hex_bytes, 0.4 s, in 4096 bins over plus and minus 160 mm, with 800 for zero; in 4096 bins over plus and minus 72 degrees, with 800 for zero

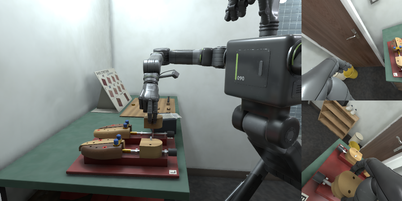R 9 241 757, -2 100 -1, -7 -1 -100, 54, tips 16 11 125, 24 80 125, 6 79 125, -11 43 56, -22 42 51. L 216 -84 464, 0 100 0, 88 0 48, 96, tips 15 12 123, 21 -106 124, 4 -106 125, -13 -107 122, -28 -104 102. Base. Camera 361, 0 22 98, 100 0 0

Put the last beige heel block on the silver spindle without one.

80F7E28098047FF7FF989800800800800800800800800800800800800800800800800800800800800800000800800800800800800800800800800800800800800800800800800
